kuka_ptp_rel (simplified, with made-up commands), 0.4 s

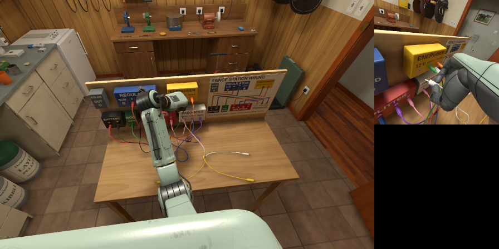R joints -102 37 91 -39 -93 65, 57 706 272, 0 36 -93, 88 45 17, 0, tips 23 41 129, 25 66 131, 8 54 76, -14 51 68. Torso joints 729. Base. Head 83 48. Camera 39 79 847, 8 66 -74, 99 -12 0

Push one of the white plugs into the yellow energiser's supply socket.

PTP_REL {A1 -3.46, A2 3.68, A3 -10.44, A4 -11.69, A5 -2.42, A6 13.00}
